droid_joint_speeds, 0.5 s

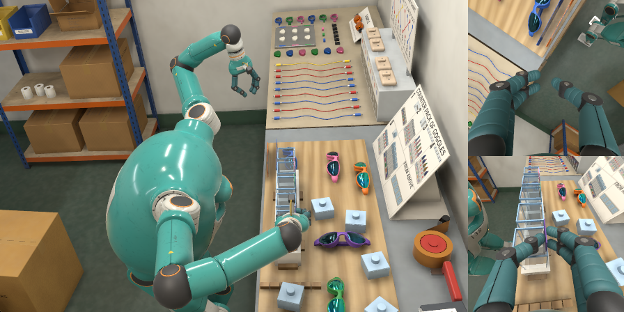R joints 101 109 -74 126 158 -48 17, 397 -170 197, 8 85 -52, 100 -6 6, 0, tips 0 -9 145, 12 7 147, -12 7 147. L joints 126 139 -57 130 -53 112 -122, 228 422 269, 18 0 -98, -85 -50 -16, 16, tips 0 17 145, 12 -16 146, -12 -16 147. Torso joints 407. Base. Camera 421 -1213 1220, -13 79 -60, 99 9 -11

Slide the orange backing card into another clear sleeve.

[0.00, 0.00, 0.00, 0.00, 0.00, 0.00, 0.00, 0.87, 0.000, -0.017, 0.001, 0.000, 0.017, 0.000, 0.000, 0.019, 0.000, 0.00, 0.00, 0.00, 0.00, 0.00, 0.00, 0.00, 0.87, 0.000, 0.000, 0.000, 0.000, 0.000, 0.000, 0.000, 0.000, 0.000, 0.000, 0.000, 0.000, 0.000]
